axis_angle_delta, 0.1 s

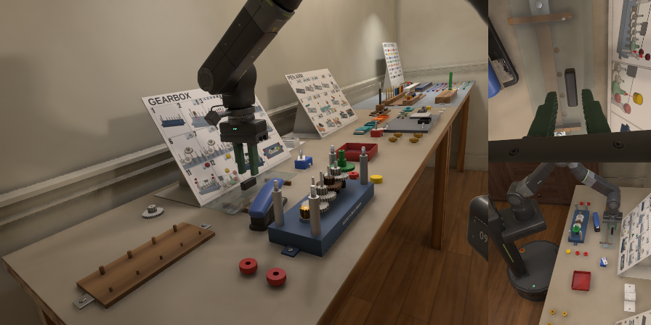R 535 -365 64, 0 0 -100, 84 -54 0, 28. Base. Camera 437 336 287, 14 -95 -28, -99 -11 -12

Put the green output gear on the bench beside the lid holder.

position: -2.2 0.8 3.4; gripper: 3.1
